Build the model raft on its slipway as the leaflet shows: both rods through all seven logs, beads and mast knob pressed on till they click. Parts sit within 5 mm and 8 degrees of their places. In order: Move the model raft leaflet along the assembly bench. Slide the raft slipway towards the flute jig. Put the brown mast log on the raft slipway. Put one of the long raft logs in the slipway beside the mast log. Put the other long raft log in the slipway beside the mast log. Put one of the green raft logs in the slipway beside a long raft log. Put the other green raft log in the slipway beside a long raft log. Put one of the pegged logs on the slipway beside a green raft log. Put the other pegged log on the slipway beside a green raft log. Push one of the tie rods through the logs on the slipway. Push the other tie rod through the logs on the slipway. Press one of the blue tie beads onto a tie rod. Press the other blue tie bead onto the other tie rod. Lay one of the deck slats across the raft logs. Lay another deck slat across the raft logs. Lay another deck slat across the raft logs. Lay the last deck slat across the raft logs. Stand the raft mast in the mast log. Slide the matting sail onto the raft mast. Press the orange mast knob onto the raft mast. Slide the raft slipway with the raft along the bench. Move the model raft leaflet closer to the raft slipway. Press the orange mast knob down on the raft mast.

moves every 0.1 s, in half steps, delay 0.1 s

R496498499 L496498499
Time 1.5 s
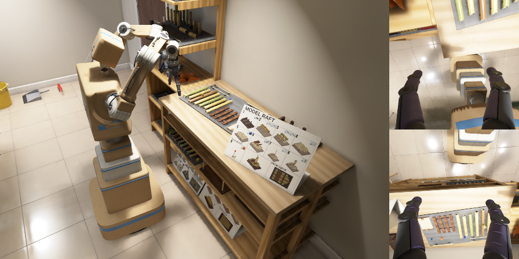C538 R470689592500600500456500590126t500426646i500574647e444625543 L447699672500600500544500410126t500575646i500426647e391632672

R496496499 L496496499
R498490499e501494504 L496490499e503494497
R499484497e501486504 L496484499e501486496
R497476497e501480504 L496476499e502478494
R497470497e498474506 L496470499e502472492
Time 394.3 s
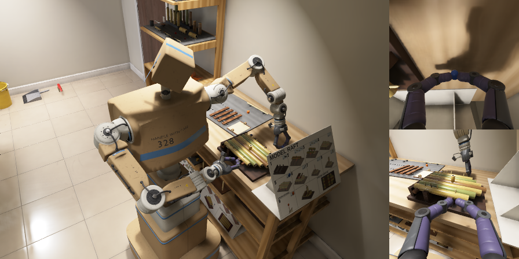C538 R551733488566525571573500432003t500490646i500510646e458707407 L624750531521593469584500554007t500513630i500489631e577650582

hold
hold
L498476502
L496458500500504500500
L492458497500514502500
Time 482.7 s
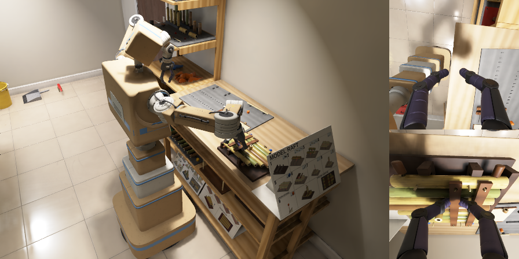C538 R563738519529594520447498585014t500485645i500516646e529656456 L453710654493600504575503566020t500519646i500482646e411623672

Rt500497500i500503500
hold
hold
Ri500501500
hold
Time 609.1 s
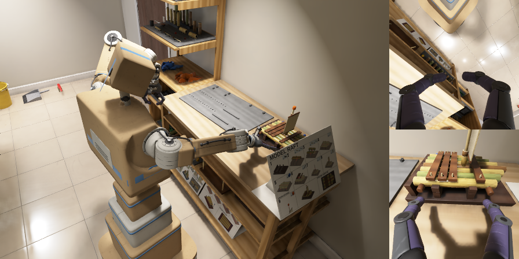C538 R600741536573547550556500417119t500432646i500567647e542674454 L440710579493600502401493509028t500522630i500478631e395623591

R482436485
R487452489
R492472493
R496486499
hold
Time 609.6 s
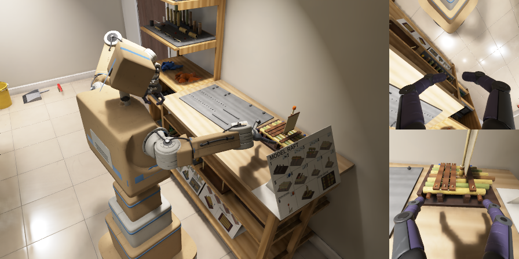C538 R597731534573547549556500417119t500432646i500567647e544666450 L440710579493600502401493509028t500522630i500478631e395623591

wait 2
Lt500504504i500496504
Lt500517513i500482513
Lt500532517i500463517
Lt500541512i500459512
Lt500535504i500466503
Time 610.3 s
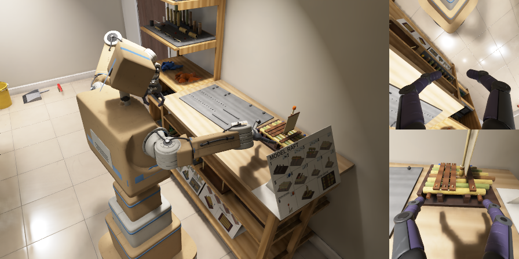C538 R597731534573547549556500417119t500432646i500567647e544666450 L440710579493600502401493509076t500546646i500453647e395623591

Lt500521499i500480499
Lt500509498i500491498
hold
hold
R499492497 L499494497
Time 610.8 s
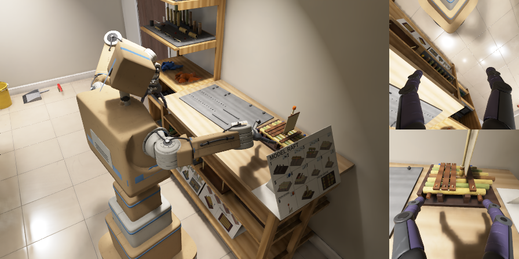C538 R597731534573547549556500417119t500432646i500567647e544666450 L440710579493600502401493509126t500574646i500427647e395623591

R499482497e499490502 L499484497e507504511
R499472497e497478503 L499472497e509502516
R499462497e497466503 L499464497e509490516
R497456497e497460503 L499456497e509482512
R499444497e497454503 L499446497e507474509
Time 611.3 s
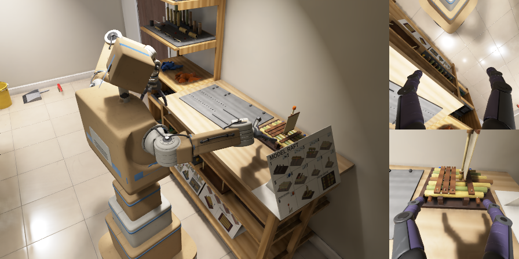C538 R597726534573547549556500417119t500432646i500567647e544661450 L440705579493600502401493509126t500574646i500426646e395622593

R498440499e497452501 L499442497e505466504
R498448499e497456503 L499448497e504462499
R499456497e496460505 L499458497e504462499
R499458497e497462503 L499460497e504462499
R499458497e497462503 L499456497e504460499
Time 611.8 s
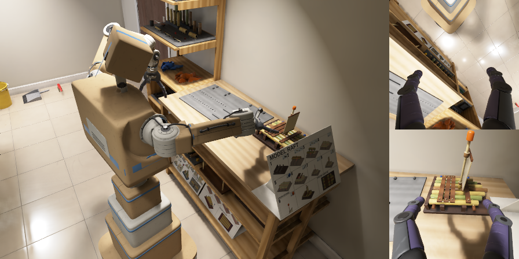C538 R597712534573547549556500417119t500432646i500567647e543647450 L440691579493600502401493509126t500574646i500426646e395611594

R497454497e497460503 L499454497e504458499
R497454497e497458503 L499454497e504456499
R499454497e496458505 L499454497e504456499
R498454499e496458505 L499454497e504456499
R498454499e496460505 L499456497e504458499
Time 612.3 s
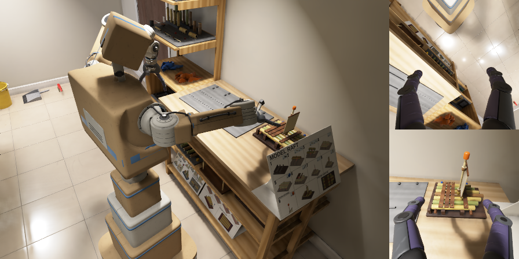C538 R597700534573547549556500417119t500432646i500567647e543635450 L440679579493600502401493509126t500574646i500426646e395599594

R499454497e497460503 L497456497e504460499
R499454497e499460504 L497454497e503458499
R499454497e499460504 L499454497e504458499
R496452499e498458506 L499454497e504458499
R496456499e498460506 L499456497e504460499
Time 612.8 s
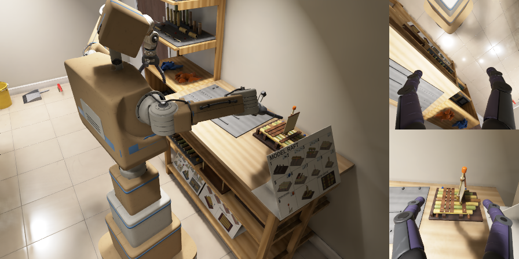C538 R597688534573547549556500417119t500432646i500567647e543623450 L440667579493600502401493509126t500574646i500426646e395587594

R499460497e499464504 L498460499e504462499
R499460497e498464506 L499462497e506462502
R499470497e497470508 L497470497e508468503
R499480497e498482506 L497480497e506480502
Re501496504
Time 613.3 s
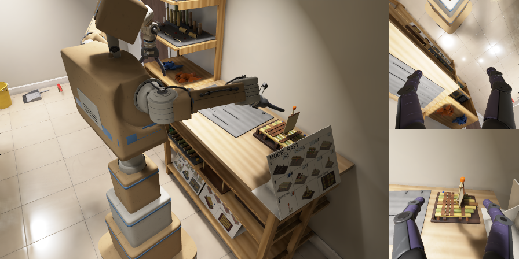C538 R597680534573547549556500417119t500432646i500567647e542615450 L440658579493600502401493509126t500574646i500426646e395579594

hold
hold
hold
hold
R483500483494496504500 L510506512505496493500t500493500i500508500e503496499
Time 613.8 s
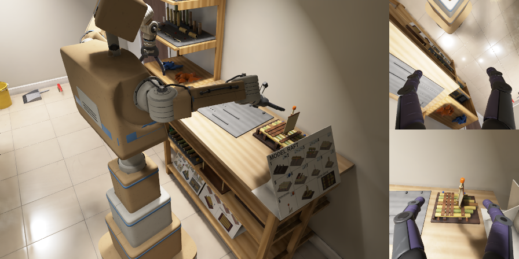C538 R597679534573547549556500417119t500432646i500567647e542614450 L440658579493600502401493509126t500574646i500426646e395578594

R465508466488492509500 L524516528509492486500t500487500i500513500e501494498
R451514448483490513500 L538526541514486479500t500488500i500512500e501496498
R438520435477488517500 L549534554518484473500t500491500i500511500e502510505
R429522426474486520500 L556538563522480469500t500494500i500512500
R426524422471484521500 L560542568523478466500t500495500i500512500
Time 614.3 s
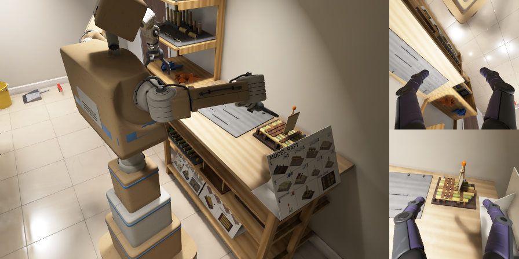C538 R583684521561564547565494424119t500432646i500567647e545608440 L452666592511598515401511497098t500559646i500444647e396580595

R424526422469484521500 L562546571524480464500t500495500i500512500
R424526422469484521500 L560544570523480466500t500493500i500512500
R425526420468484523500 L557542565522480468500t500492500i500512500
R426526422468484523500 L550536556519482471500t500492500i500512500
R423528419468484523500e500486489 L539528544517486476500t500492500i500512500
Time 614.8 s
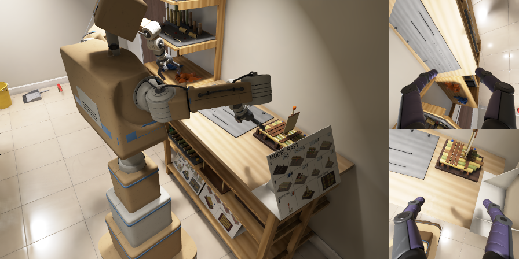C538 R564692502543583537576489436119t500432646i500567647e546604432 L468677609531589535409538485073t500550646i500460647e399590599

R424526422469484521500e498484493 L525518530513490481500t500492500i500510500
R423526419468484523500 L514508515t500492500i500505500
R422528421468484523500 Lt500489500i500504500
R420528420468484523500 Lt500488500
R424528422469484521500 Lt500498499i500505499
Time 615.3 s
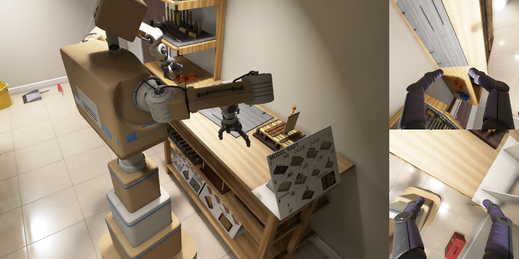C538 R541701479519597515588490453119t500432646i500567647e546602428 L473680615538582543414548482046t500534646i500471647e401596600

R430526428470486519500 Lt500492498i500515496
R436524437472488518500 Lt500496499i500505499
R448518449479490516500e501524509 Lt500488498i500512497
R464512464486492510500e503520503 Lt500500501i500492502
R480504480492496506500e500514506
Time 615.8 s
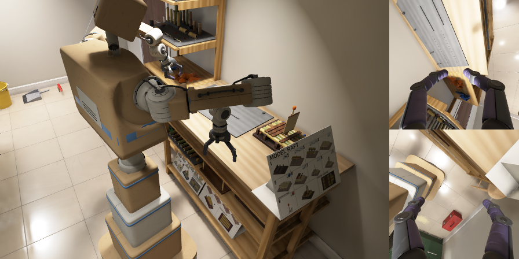C538 R526707464504600496593494464119t500432646i500567647e547607430 L473680615538582543414548482026t500524644i500482644e401596600

R492500493e501502503
Li500495501
hold
hold
hold
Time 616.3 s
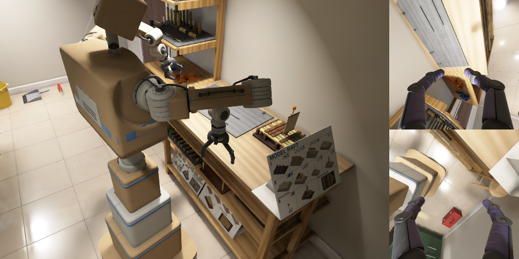C538 R525707463503600494593495465119t500432646i500567647e547607431 L473680615538582543414548482040t500529646i500472647e401596600

L498496499
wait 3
B500500498
B502500492
B504499484
B506499476
B508499468
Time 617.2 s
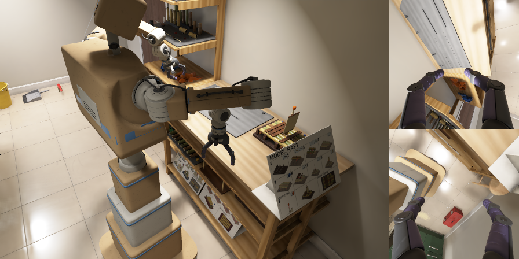C538 R526707460503600494592495461119t500432646i500567647e546607426 L480680613540582541414549486040t500529646i500472647e408596602

L499496497 B511498459
B513498450
B514498444
B515497439
L496496497 B517496432
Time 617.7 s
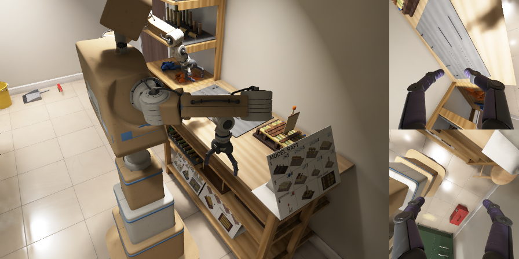C538 R528707445502600494583495444119t500432646i500567647e541607408 L512680604547582533413548503040t500529646i500472647e439596606

B518496428
B520496423
B520496421
R498498498 B520496418
B520496418
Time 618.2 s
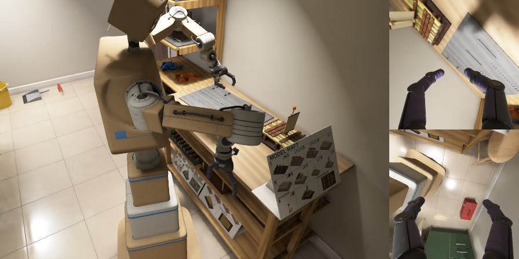C538 R525707421500600493563495423119t500432646i500567647e527607382 L555680578554582518417548527040t500529646i500472647e486596601

B521496417
B521496416
B520496419
B520496421
B519496424
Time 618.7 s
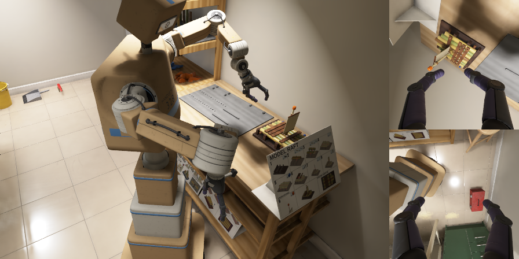C538 R515707398498600494537495407119t500432646i500567647e505607360 L591680539557582501429548551040t500529646i500472647e531595582

B519496426
B517497433
B516497438
B514497444
B512498452
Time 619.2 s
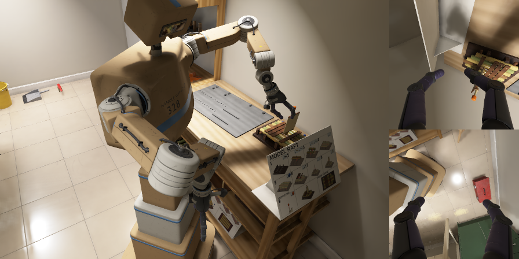C538 R503707383497600494516495401119t500432646i500567647e487607349 L609680504556582488442548566040t500529646i500472647e558595561

B510498458
B508499468
B507499475
B504499483
hold
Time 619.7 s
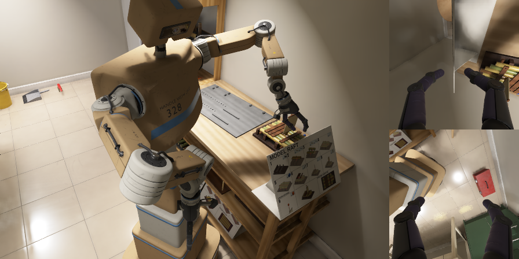C538 R494707376496600495503495400119t500432646i500567647e473607344 L615680482554582481451548573040t500529646i500472647e574595544

hold
hold
hold
hold
hold
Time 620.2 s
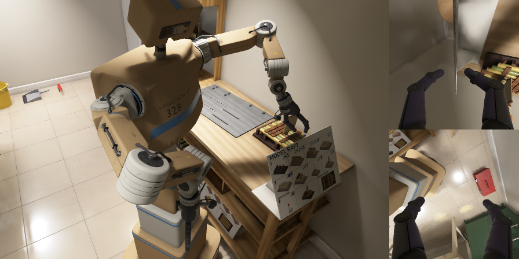C538 R494707376496600495502495400119t500432646i500567647e472607344 L615680481554582481452548573040t500529646i500472647e575596542

hold
hold
E505500
E525502
E556505
E590509
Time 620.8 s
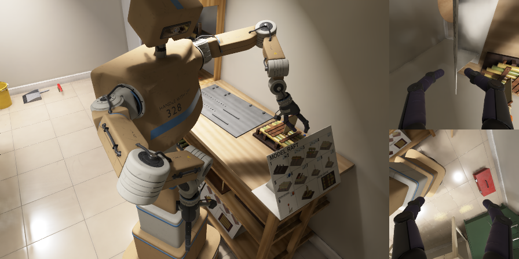C538 R494707376496600495502495400119t500432646i500567647e472607344 L615680481554582481452548573040t500529646i500472647e575596542

E618512
E634513
E635513
E622511
E594509
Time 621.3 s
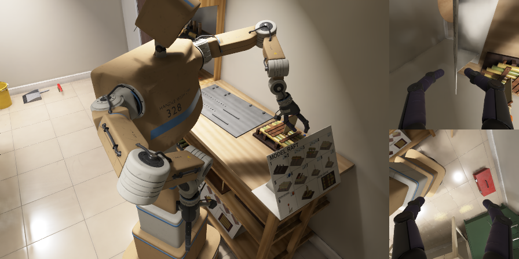C538 R494707376496600495502495400119t500432646i500567647e472607344 L615680481554582481452548573040t500529646i500472647e575596542

E558505
hold
hold
hold
hold
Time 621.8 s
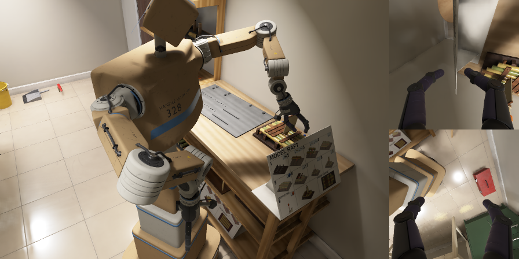C538 R494707376496600495502495400119t500432646i500567647e472607344 L615680481554582481452548573040t500529646i500472647e575596542

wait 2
L502514498500502500500t500496500i500505500
L507530495
L509536493500502498500t500496500
L509534493t500495499i500508498
L507528493500502500500t500500501i500501500
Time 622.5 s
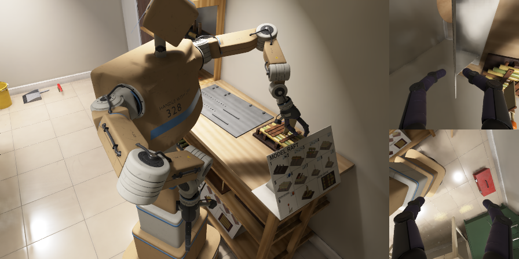C538 R494707376496600495502495400119t500432646i500567647e472607344 L617686480554582481453548574032t500525646i500476647e576599540

L505522492498502500500t500500501
L503520492i500497501
L503518492
L501510494
hold
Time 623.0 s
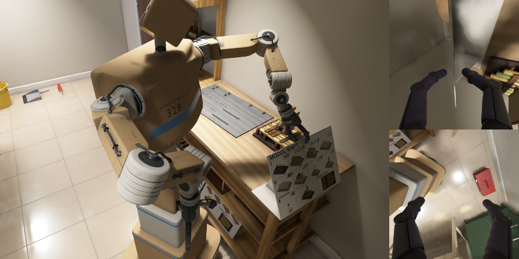C538 R494707376496600495502495400119t500432646i500567647e472607344 L619693478553582480454549574030t500524647i500478647e577604538

hold
L498496502
Lt500494500i500505500
hold
Lt500493500i500505500
Lt500494500i500505500
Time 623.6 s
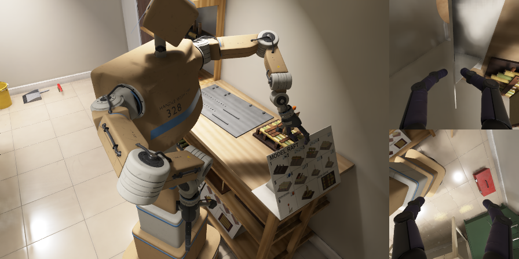C538 R494707376496600495502495400119t500432646i500567647e472607344 L619694477553582479454549574023t500520647i500480647e577605538

Lt500494500i500505500
Lt500494500i500505500
Lt500494500i500505500
Lt500494500i500505500
Lt500494500i500505500
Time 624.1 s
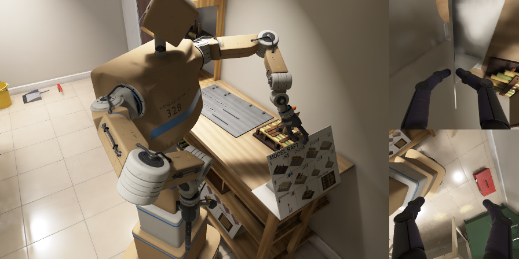C538 R494707376496600495502495400119t500432646i500567647e472607344 L619694477553582479454549574005t500510647i500488647e577605538

Lt500498499i500506500
Lt500500499i500503500
Lt500487493i500517491
Lt500475486i500531480
Lt500467479i500540469
Lt500469479
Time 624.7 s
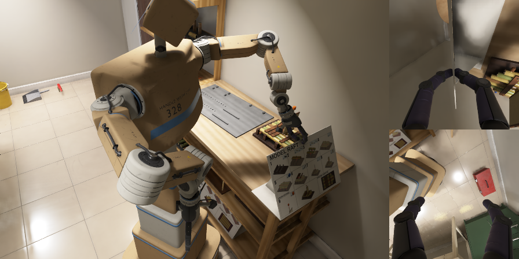C538 R494707376496600495502495400119t500432646i500567647e472607344 L619694477553582479454549574000t500505646i500493646e577605538

Lt500470480
hold
L498490502
L498482502
L498474502
L498470500e499480494
